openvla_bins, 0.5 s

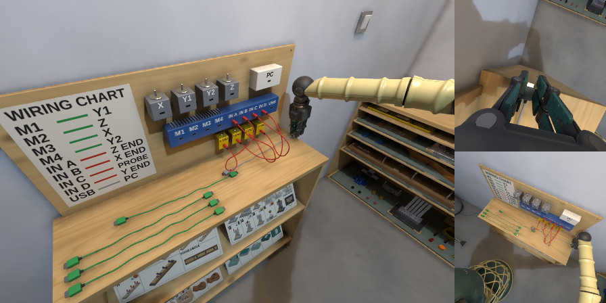R 337 -98 986, 13 70 71, 56 53 -63, 19. Camera 1387, 1 -77 -64

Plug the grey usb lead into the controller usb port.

166 109 143 127 129 130 0
